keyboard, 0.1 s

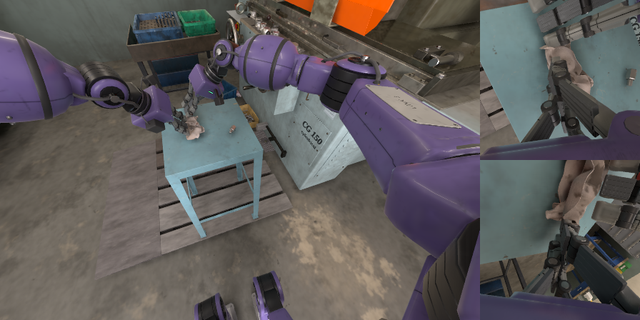R -203 384 518, -67 74 -4, -63 -60 -49, 0. L -195 380 424, 31 83 46, 91 -40 10, 0. Camera 1200, 0 81 59, 100 0 0

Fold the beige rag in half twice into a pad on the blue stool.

L> f2 w1 k3
